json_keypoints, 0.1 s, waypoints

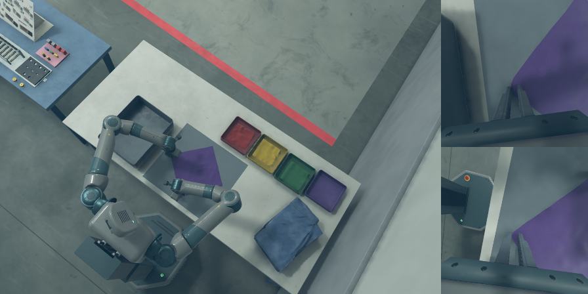R 410 -37 813, 2 0 -100, 100 9 2, 17. L 580 164 813, 1 -2 -100, 9 -100 2, 17. Base. Camera 131 -421 2976, 30 16 -94, 59 -81 5
{"right": {"points": [407.9, -36.8, 933.0, 391.8, -38.4, 812.7, 428.5, -34.9, 813.4]}, "left": {"points": [578.9, 166.6, 933.0, 581.3, 145.9, 813.4, 577.9, 182.7, 812.6]}, "base": [0.0, 0.0, 0.000]}

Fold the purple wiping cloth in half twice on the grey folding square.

{"right": {"points": [410.8, -36.4, 930.2, 396.2, -38.2, 810.0, 429.9, -35.1, 810.6]}, "left": {"points": [579.3, 164.0, 930.0, 581.5, 144.9, 810.3, 578.4, 178.6, 809.7]}, "base": [0.4, 0.3, -0.001]}
